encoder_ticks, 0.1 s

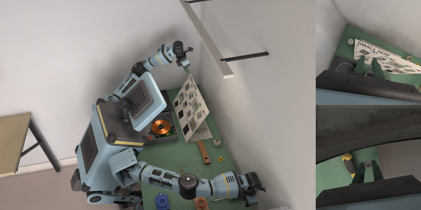R joints 133 51 -105 38 99 -90 -2, 600 -598 69, 0 -1 -100, -20 -98 1, 22. L joints 152 25 -84 49 91 -105 25, 663 270 353, 29 -1 -96, 0 -100 1, 22. Torso joints 306. Base. Camera 18 -1092 1454, 21 70 -68, 93 -35 -8
3564,2633,858,2485,3169,1022,2020,22,3777,2335,1097,2604,3084,855,2329,22,306,0,0,2048

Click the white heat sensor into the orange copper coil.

3575,2656,858,2545,3163,1021,2057,0,3777,2337,1097,2607,3085,855,2330,22,306,0,0,2048
